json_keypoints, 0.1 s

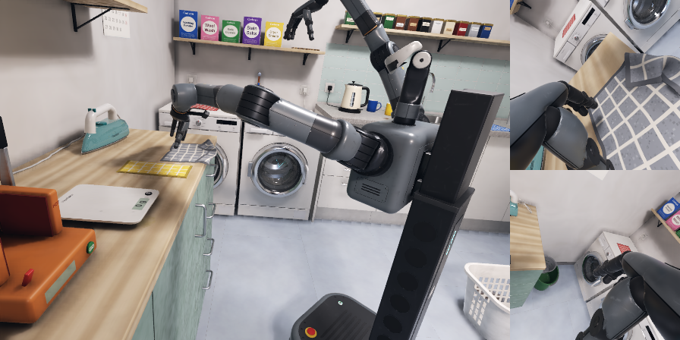R 533 -54 1361, 0 0 -100, 100 0 0, 96, tips 17 -13 122, 29 106 124, 6 107 125, -18 107 121. L 721 373 945, 17 18 -97, -77 64 -2, 93, tips 17 8 123, 29 -101 125, 6 -102 125, -17 -101 121. Camera -252 971 1282, 63 -68 -36, -71 -70 9
{"right": {"points": [533.2, -53.5, 1481.4, 475.2, -53.5, 1361.4, 591.2, -53.6, 1361.4], "thumb": [16.8, -12.7, 121.9], "index": [29.1, 105.9, 123.5], "middle": [5.6, 107.0, 124.6], "ring": [-18.0, 106.8, 121.1]}, "left": {"points": [700.8, 351.2, 1061.7, 677.7, 408.7, 944.4, 764.9, 336.8, 946.4], "thumb": [16.7, 8.1, 123.3], "index": [28.6, -101.3, 125.1], "middle": [5.6, -101.6, 124.7], "ring": [-17.5, -101.3, 121.4]}}

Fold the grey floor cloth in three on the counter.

{"right": {"points": [533.9, -52.7, 1481.1, 475.8, -52.7, 1361.2, 591.8, -52.8, 1361.1]}, "left": {"points": [701.9, 351.8, 1061.4, 678.6, 409.3, 944.2, 766.0, 337.5, 946.1], "thumb": [16.8, 7.6, 123.7], "index": [28.5, -101.7, 125.2], "middle": [5.6, -101.8, 124.7], "ring": [-18.0, -101.4, 121.4]}}
